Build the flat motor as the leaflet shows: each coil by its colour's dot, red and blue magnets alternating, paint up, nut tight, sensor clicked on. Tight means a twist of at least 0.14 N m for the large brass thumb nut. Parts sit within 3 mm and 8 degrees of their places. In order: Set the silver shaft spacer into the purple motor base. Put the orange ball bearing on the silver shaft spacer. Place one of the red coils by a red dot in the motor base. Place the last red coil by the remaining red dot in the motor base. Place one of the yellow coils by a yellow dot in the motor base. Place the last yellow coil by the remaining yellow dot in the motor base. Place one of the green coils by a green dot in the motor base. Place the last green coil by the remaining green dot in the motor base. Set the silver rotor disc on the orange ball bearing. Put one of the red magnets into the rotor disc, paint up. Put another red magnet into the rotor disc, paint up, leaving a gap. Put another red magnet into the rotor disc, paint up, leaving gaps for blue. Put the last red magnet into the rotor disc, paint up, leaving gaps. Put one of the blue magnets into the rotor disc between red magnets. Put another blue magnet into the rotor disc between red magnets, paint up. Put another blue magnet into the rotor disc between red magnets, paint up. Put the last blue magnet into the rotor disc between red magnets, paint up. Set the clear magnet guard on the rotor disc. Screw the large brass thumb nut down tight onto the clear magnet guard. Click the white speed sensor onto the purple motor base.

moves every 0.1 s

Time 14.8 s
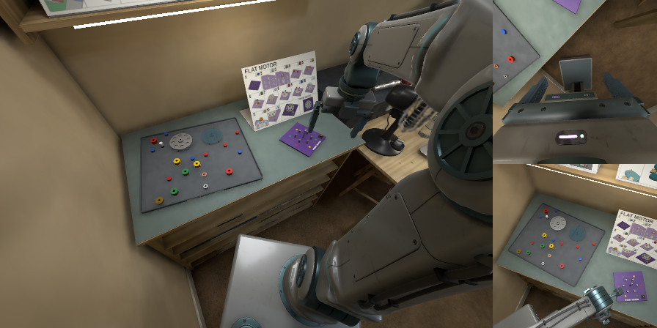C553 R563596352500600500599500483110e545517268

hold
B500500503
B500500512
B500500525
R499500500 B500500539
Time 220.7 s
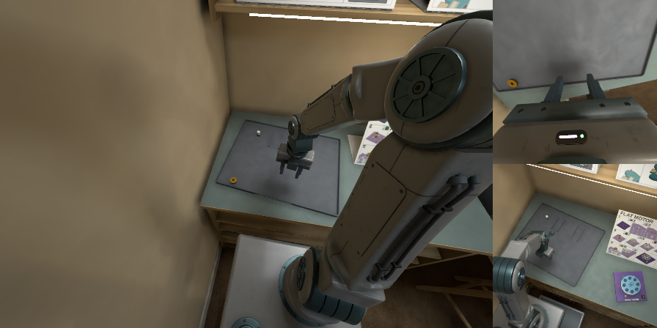C553 R540643347501600500594499467046e547521288

R436501509500492501500
R436502508500493500500
R436504508500494500500
R437509507500496501500e483513528
R441514507500498501500
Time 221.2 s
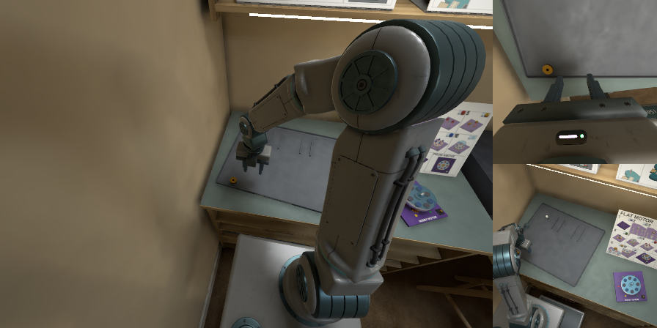C553 R504645351501600500598499480046e539525299

R451522507
R463527506
R479528503
R492525501
R498519500
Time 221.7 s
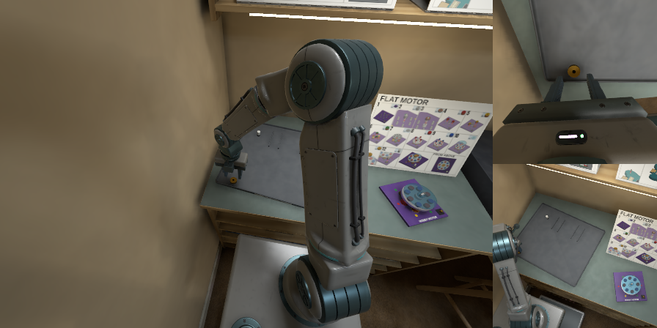C553 R487658353501600500598499480046e529533312

R499513501
R500507501
R500503501
R500501500500499500500
hold
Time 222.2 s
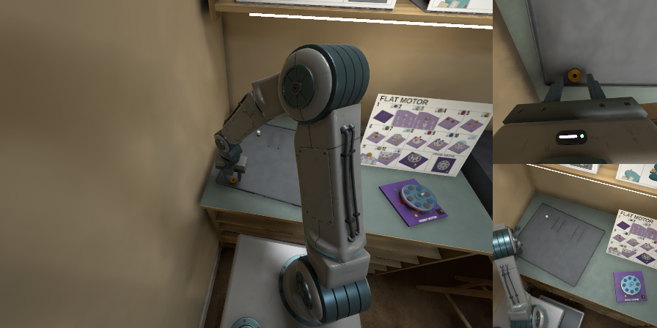C553 R487662354500600500598500480046e527535315

hold
R501508500
R501514500
R500514500
R500509500
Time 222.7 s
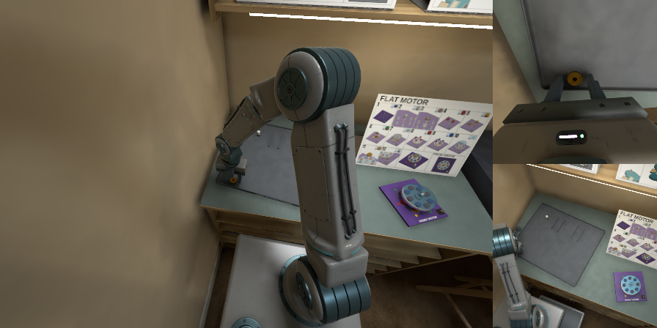C553 R487665354500600500598500481046e526537317

hold
hold
hold
R500500500500500500478
hold
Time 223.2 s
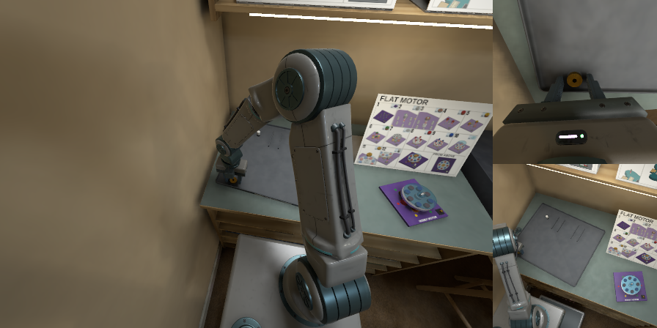C553 R487667354500600500598500481031e525538318

hold
hold
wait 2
R500492500
R500484500
R502474499
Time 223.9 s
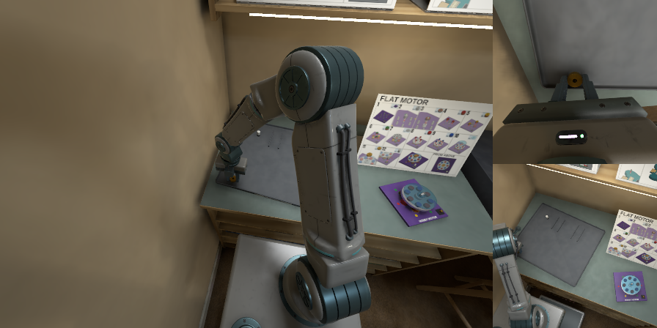C553 R487663354500600500598500481028e526536316

R505470499
R510473499
R513480499
R509489499
hold
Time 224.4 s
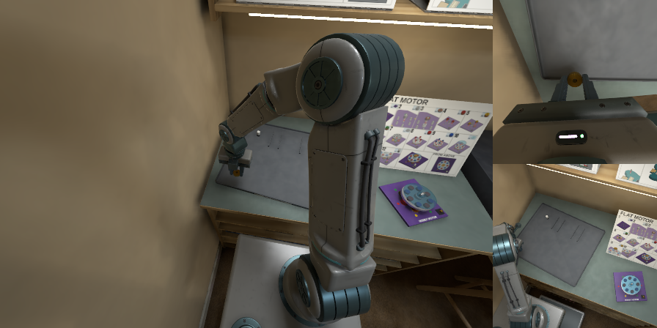C553 R491652353500600500598500481028e532530308

hold
hold
R510498499500499500500
R523494498500497500500
R540489495500492500500
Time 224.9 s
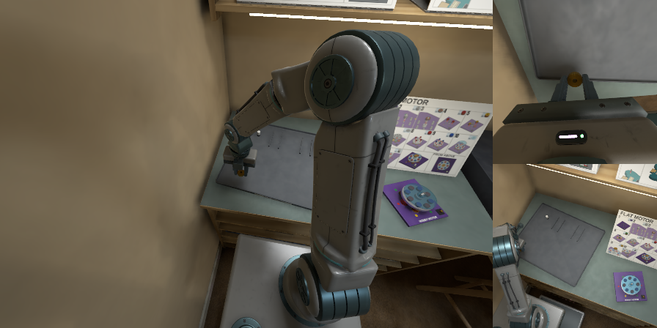C553 R495652353500600500598500483028e534529306

R553486493500488500500
R561485492500485500500
R564486493500482500500
R564489493500479500500
R564492492500477499500
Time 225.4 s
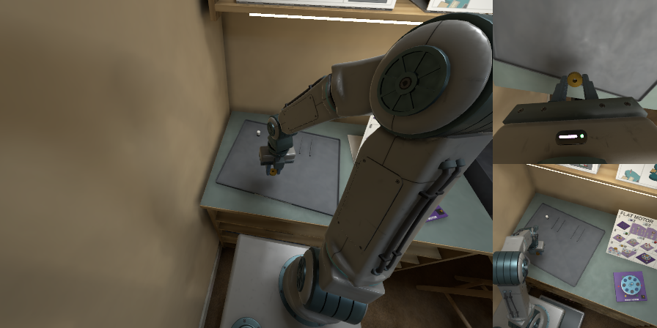C553 R525645350499600501599500511028e548522293

R564495492500476499500
R564497492500475499500e520497485
R564498492499473500500
R564499493500472500500
R564499493500472499500
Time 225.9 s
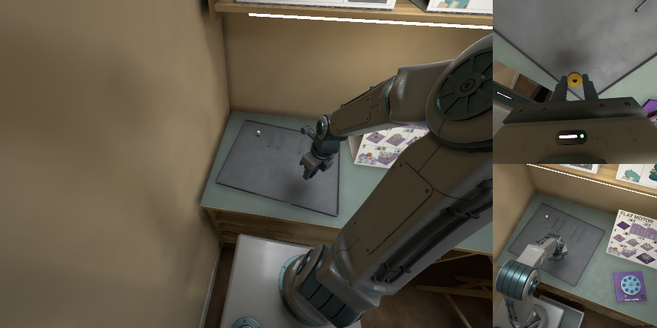C553 R558643346499600500584501554028e558521285

R565498493500472499500
R565498492500472499500
R565499492500473500500
R565500491500474499500
R566500492500475499500
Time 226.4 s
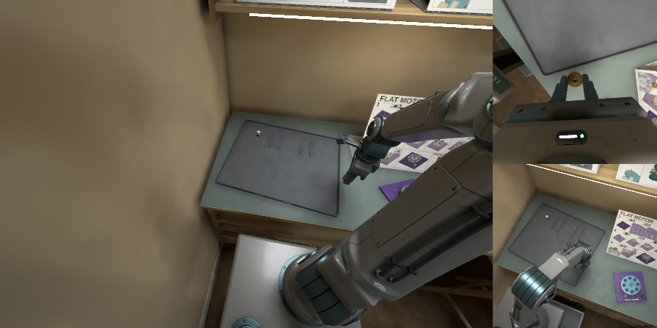C553 R595643341500600500545500589028e571523282

R565501492500476499500
R564502492500477500500
R563502492500480500500e537515492
R563501492500482500500
R563500491500485499500
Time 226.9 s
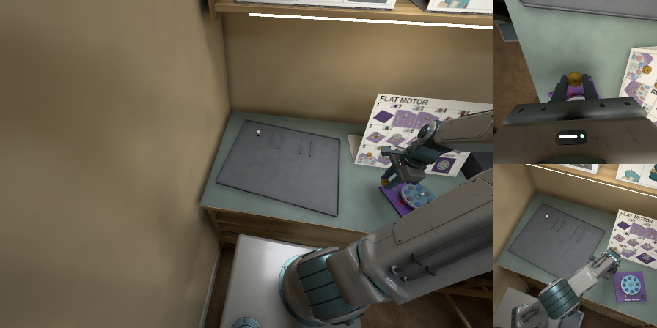C553 R625643338499600500513500599028e589530279

R564501491500489499500
R561501491500494499500
R557501492
R546502495
R536504497
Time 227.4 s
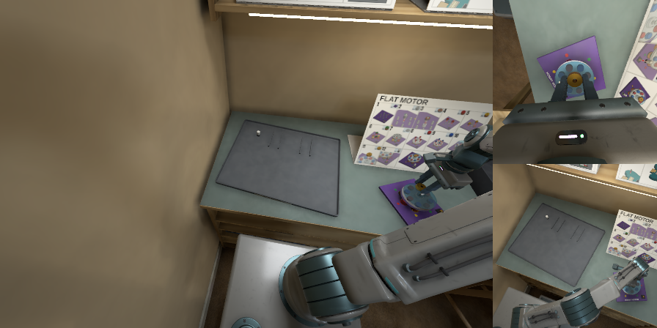C553 R657644334500600500502500600028e605540278

R524506497
R516506497
R508506498
R504505499
R501504500
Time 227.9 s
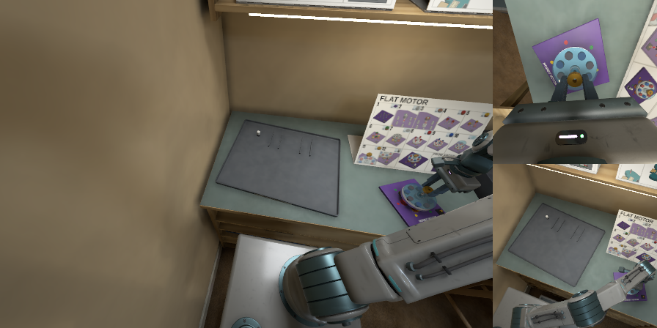C553 R663647333500600500502500600028e609545278

R500502500
R499502500
hold
hold
hold
R501502500
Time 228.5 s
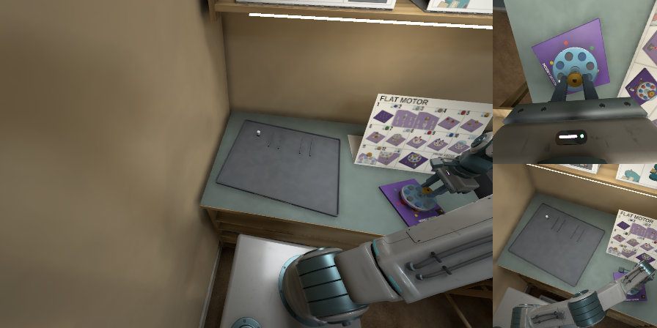C553 R663648333500600500502500600028e610545278

R502505500
R501507500
R500506500
R499505499
R500504499
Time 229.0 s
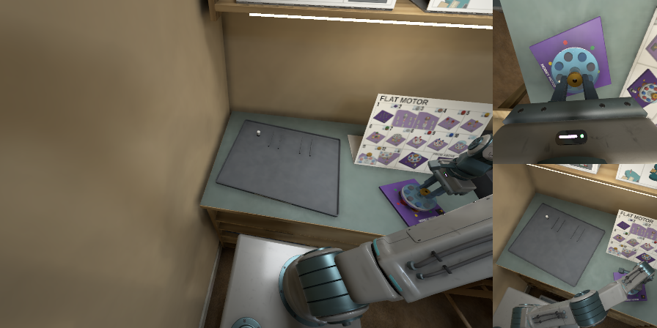C553 R663651333500600500502500600028e611547279

R500502500
hold
hold
R500501500500511500500
R500501500500524500500
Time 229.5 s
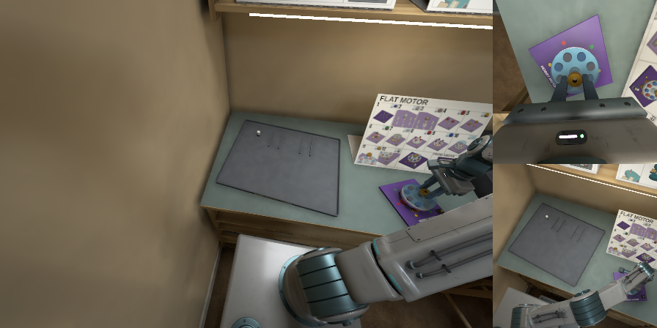C553 R664651333500600500512500599028e611547279

R500502499500540500500
R500502499500551500500
R500502499500557500500
R500502499500558500500
R500502500500558500500
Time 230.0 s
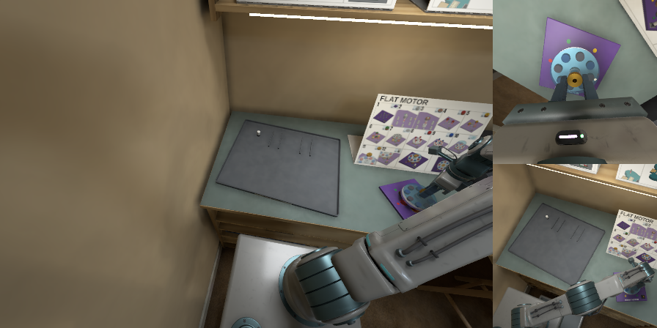C553 R664651333500600500586500551028e607544286

R500502500500558500500
R500502500500558500500
R500502500500558500500
R500502501500558500500
R500502501500558500500
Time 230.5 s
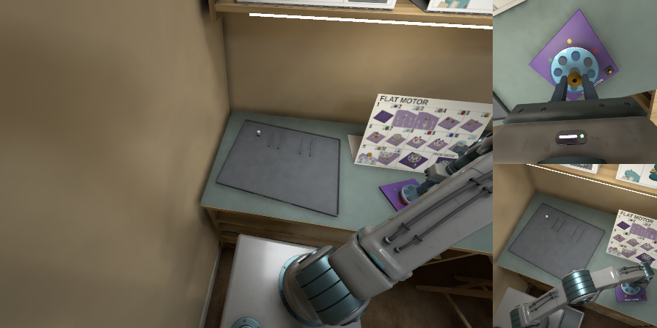C553 R663651333500600500588500453028e601543294

R500502501500558500500
R500501501500558500500
R500501501500558500500
R501501500500558500500
R501501500500557500500e493503513
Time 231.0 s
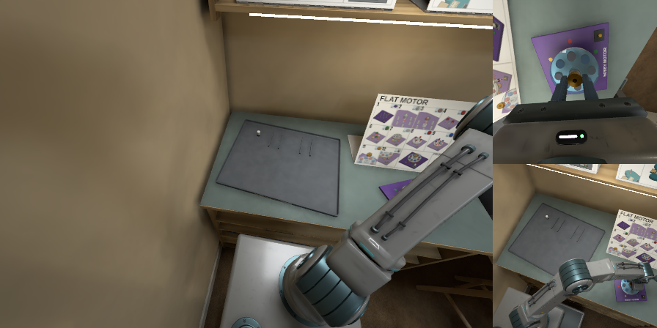C553 R663651333500600500505500400028e597544302

R501502500500558500500
R501502501500558500500
R501502501500558500500
R501502500500558500500
R501502500500558500500
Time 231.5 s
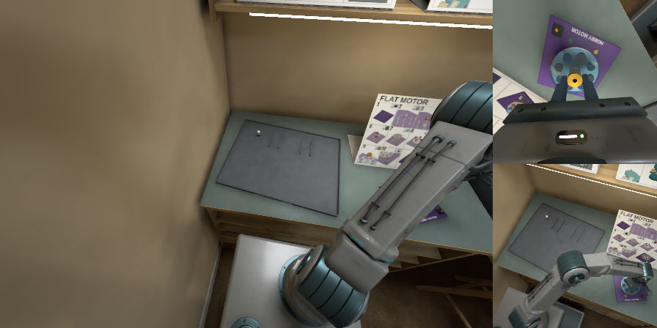C553 R663651333500600500417500444028e592546309

R501502500499557500500
R501502500499555500500
R501502499500546500500
R501502499500534500500
R501502499500519500500
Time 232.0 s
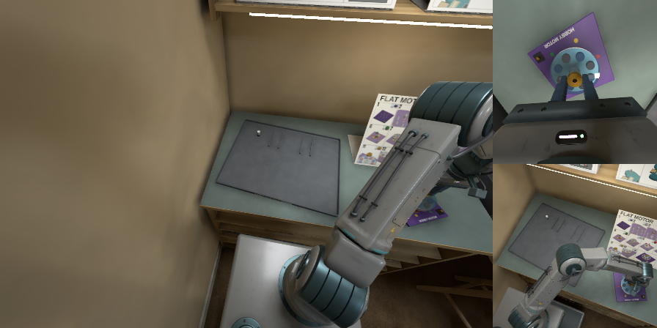C553 R663651333500600500402499519028e589549316

hold
R500502499499502500500
hold
hold
R500502499500500500514
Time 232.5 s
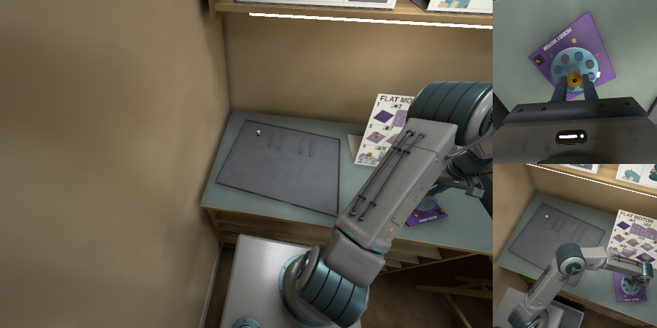C553 R663651333500600500403500522028e588550317

R500502499500500500512
hold
hold
R500499500500497500500
R500499500500484500500
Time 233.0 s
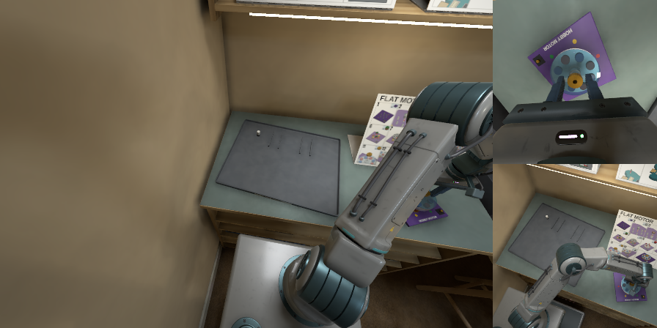C553 R663652333500600500402500519040e588550317

R501498500500468500500
R500499500500455500500
R500499500500447500500
R500500500500444500500
R500499499500443500500
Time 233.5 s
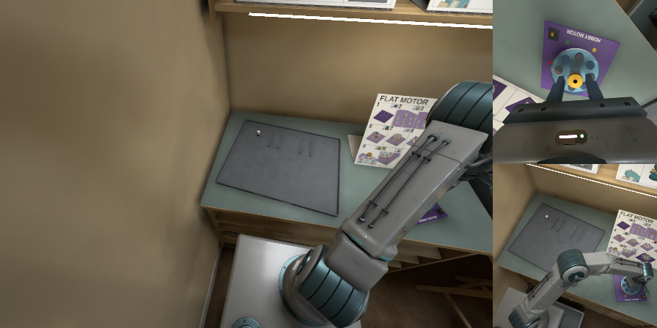C553 R663652333500600500422500438040e592547311

R500500499500443500500
R500500500500443500500
R500500500500443500500
R500500500500443500500
R500500500500443500500
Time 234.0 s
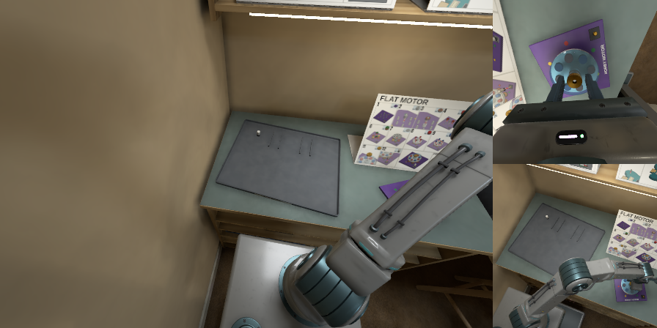C553 R663652333501600500513500401040e596544303

R500500500500443500500
R500500500500443501500
R500499500500443501500
R500500500500443500500
R500500500500443500500
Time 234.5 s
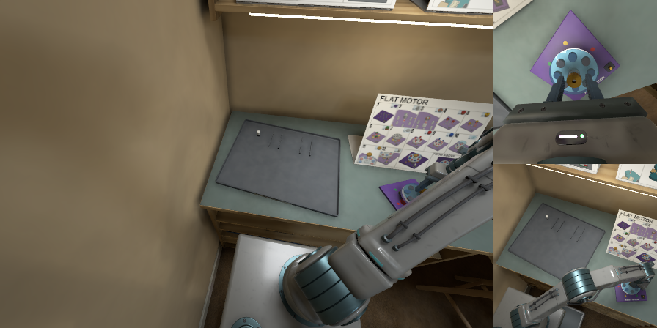C553 R663651333500600500587500450040e601544295

R499500500500443500500
R500500500500443500500
R500500500500443500500
R500500500500443500500e512503482
R500500500500443500500
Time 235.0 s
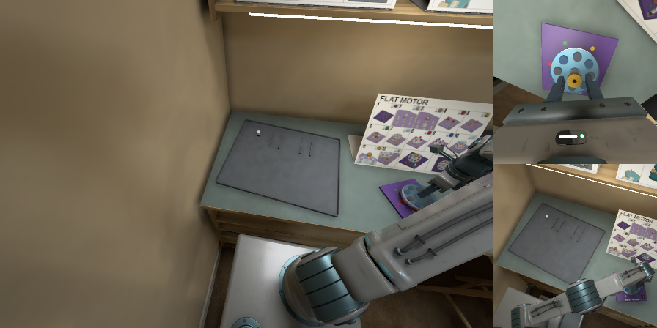C553 R663652333500600500582500557040e606544287

R500500500500445500500
R500500500500458500500
R500500500500473500483
R500500500501487500500
hold
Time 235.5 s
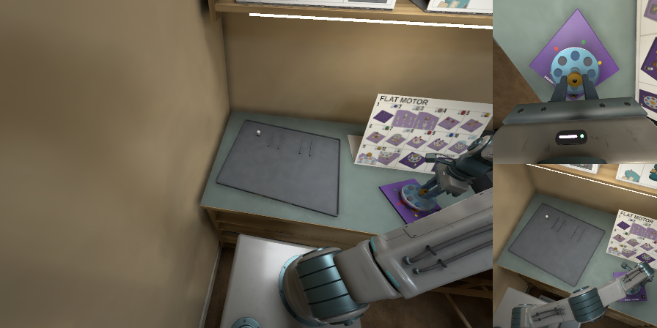C553 R664652333500600500540500592029e609546281

hold
R499500500500502500500
R499500500500514500500
R499500500500529500500
R499500500500544500500
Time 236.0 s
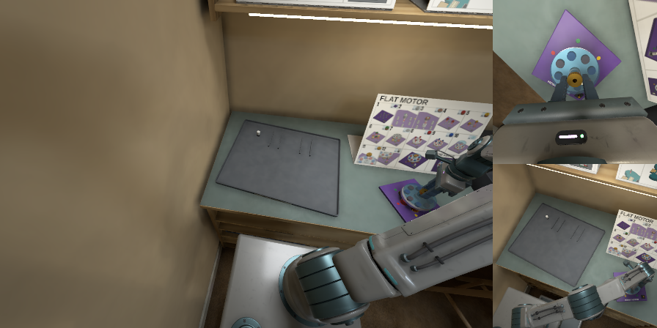C553 R663652333500600500563500577029e608545283

R499500500500554500500
R499500500500559500500
R500500500500560500500
R500500501500560500500
R501501501500560500500
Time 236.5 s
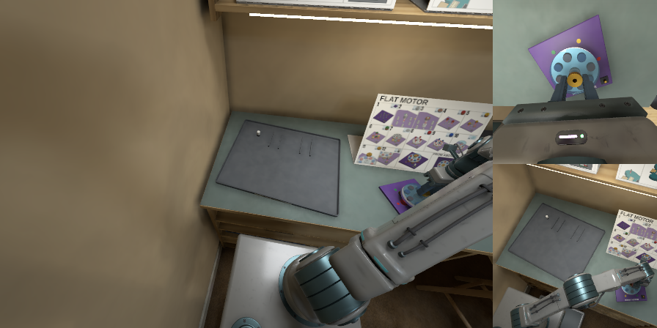C553 R663652333500600500599500483029e603544291

R501501501500560500500
R501501501500560500500
R501501501500560500500
R501500501500560500500
R501500501500560500500
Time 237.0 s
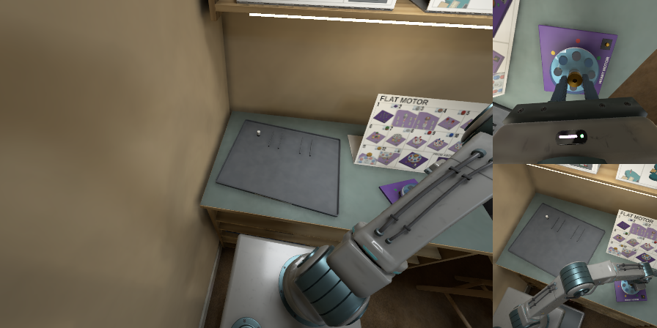C553 R663652333500600500532500405029e598544300

R501501501500560500500
R501500500500560499500
R501500500500560499500
R501500499500560500500
R501500499500560500500
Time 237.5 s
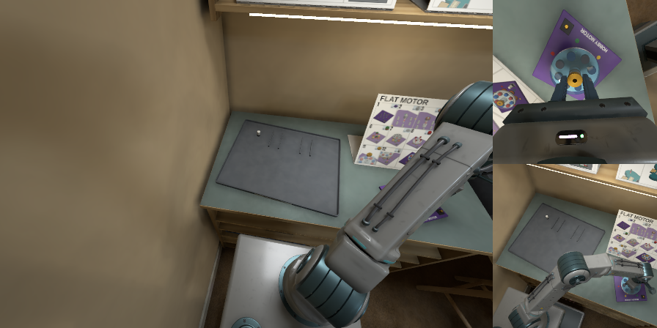C553 R663652333500600500432500427029e593546308

R501500499500560500500
R501500499499560500500
R500500499499560500500
R500500499499560500500
R500500499500560500500
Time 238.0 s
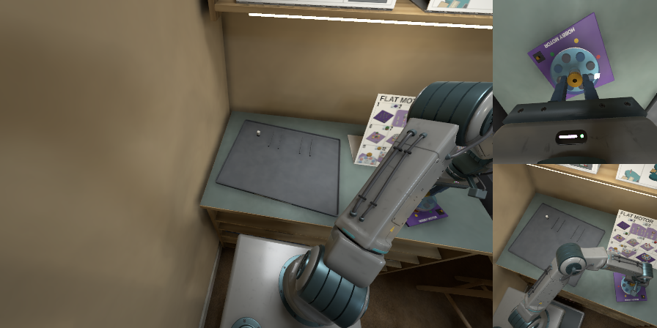C553 R663652333500600500403500525029e588549317

R500500499499558500500
R500500499499550500500e494508512
R500500499500539500500
R500500499500523500500
hold
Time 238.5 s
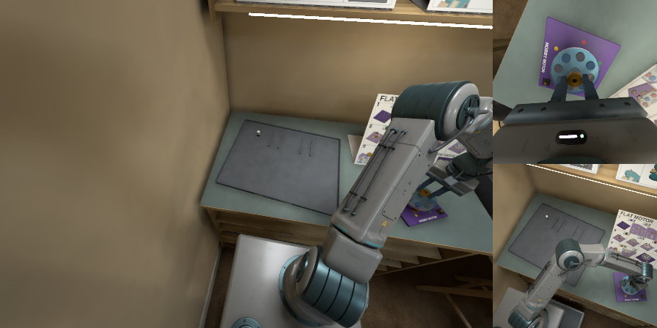C553 R663652333500600500440499580029e586553322

hold
hold
R500500499499500500514
R499500499500500500511
hold
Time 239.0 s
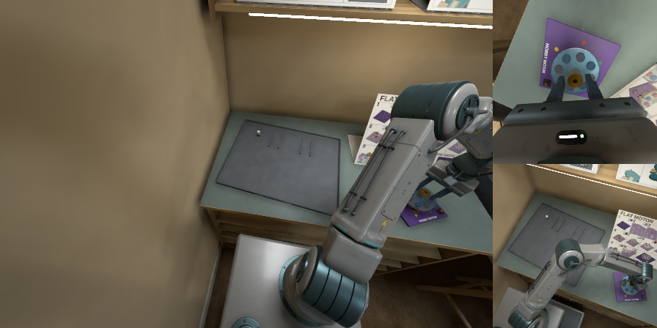C553 R663652333500600500441499581040e585553323

R500500500
R500501500499491500500
R500501500499475500500
R500500500500459500500
R501499500501448500500
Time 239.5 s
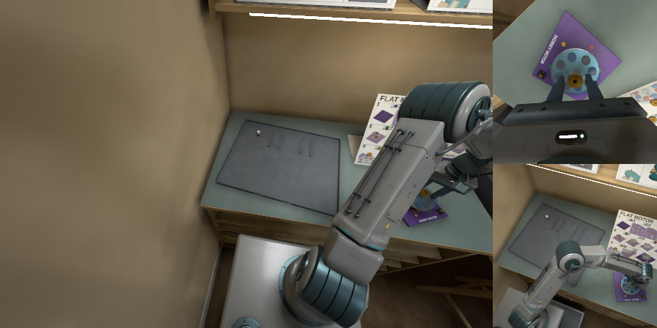C553 R663652333500600500419500558040e587552320

R500500500500443500500
R500500500500441500500
R500500500500440500500
R500499500500440500500
R500499500500440500500
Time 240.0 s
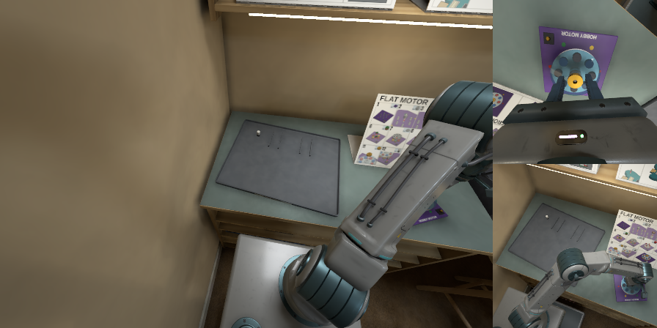C553 R663652333500600499414500449040e591547312

R500500500500441500500
R500500500500441500500
R500500500500441500500
R500500500500440500500
R500500499500440501500
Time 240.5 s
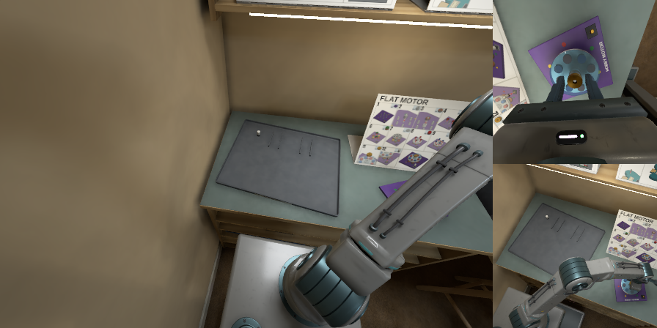C553 R663652333501600500504500400040e596544303

R500500500500441501500
R500500500500441500500
R500500500500440500500
R500500500500440500500
R500500500500441500500
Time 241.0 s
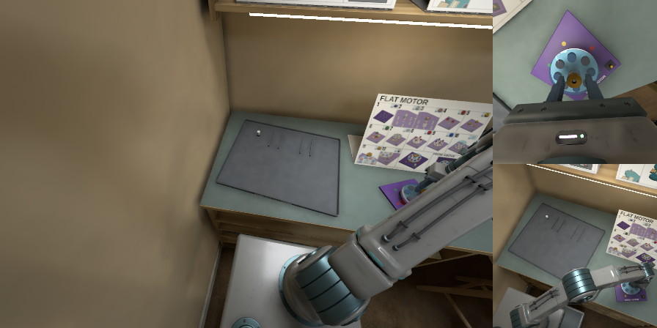C553 R664652333500600500589500455040e601544295

R500500500500441500500
R500500500500441500500
R500500500500440500500
R500500500500440500500
R499499500500441500500
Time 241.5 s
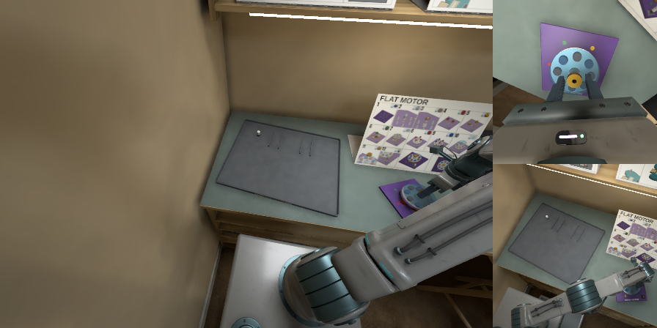C553 R664652333500600500588500548040e606545287

R500499500500449500500
R500500500500464500500
R500500500500479500484
hold
hold
